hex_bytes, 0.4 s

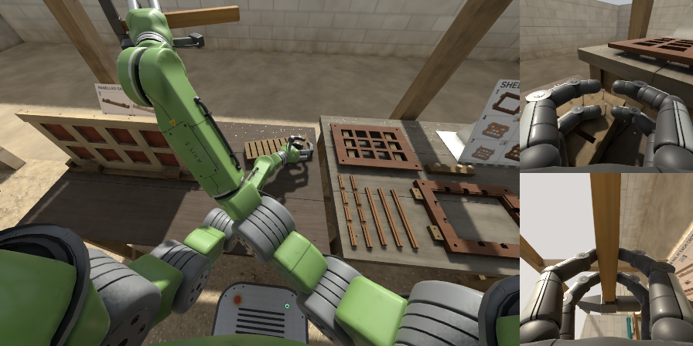R -237 122 513, -33 -5 94, -2 100 5, 19, tips 18 -15 146, 18 20 146, -18 18 146, -18 -13 145. L 215 593 617, 77 10 63, 63 0 -77, 12, tips 18 14 130, 18 -14 130, -18 -14 130, -18 14 131. Base. Head 6 53. Camera 1395, 0 80 60, 100 0 0

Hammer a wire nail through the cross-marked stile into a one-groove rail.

800800800800800800F7C8008008008008008008008008008008008007FF80380A800800800FA18007AD80080083E8008008437FE8007BD7FE800800800800800
